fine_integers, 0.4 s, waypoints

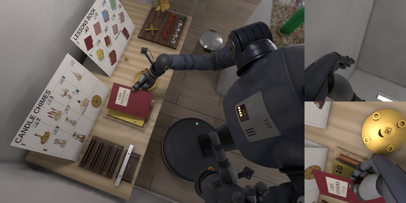R 438 -308 120, 80 46 -39, -16 -46 -87, 0, tips 15 40 123, 23 51 125, 5 52 125, -11 43 56, -22 41 51. L 319 82 620, 16 -70 70, -3 -71 -70, 96, tips 15 12 123, 21 -106 124, 4 -106 125, -13 -107 122, -28 -104 102. Camera 462 65 898, -12 -35 -93, -98 20 6
43819,-30783,11977,-19490,7392,-8711,0,1473,4002,12303,2348,5144,12499,506,5173,12463,-1056,4267,5575,-2231,4148,5083,31857,8204,61986,-2546,11805,-28648,9600,1505,1197,12309,2111,-10564,12424,397,-10618,12530,-1255,-10691,12154,-2814,-10437,10222

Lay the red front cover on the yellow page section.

43075,-32035,10543,-18566,8690,-8602,0,2069,7449,10418,1917,3335,11557,504,3509,11408,-983,4217,5634,-2194,4146,5070,31906,8190,61983,-2599,11756,-28574,9600,1503,1195,12310,2112,-10562,12425,397,-10616,12531,-1257,-10692,12153,-2815,-10436,10223
